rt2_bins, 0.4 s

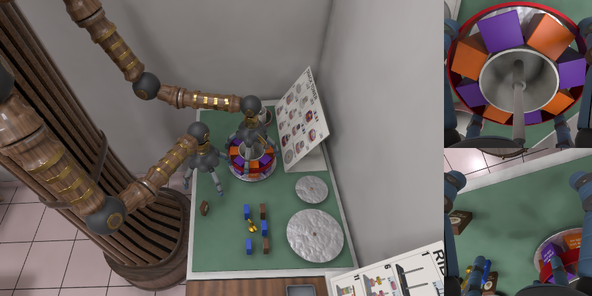R 437 -9 102, 0 0 -100, 86 51 0, 195, tips 0 -108 179, 107 0 179, 0 108 179, -108 0 179. L 633 109 102, 0 0 -100, -25 -97 0, 195, tips 0 117 175, 114 1 176, 0 -112 176, -115 0 175. Base. Camera 602 -698 1195, -8 60 -79, 100 0 -9

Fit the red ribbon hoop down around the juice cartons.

0 130 130 128 128 128 128 1 128 128 128 128 128 128 128 128 128 128 128 128 128 128 128 128 128 128 1 128 128 128 128 128 128 128 128 128 128 128 128 128 128 128
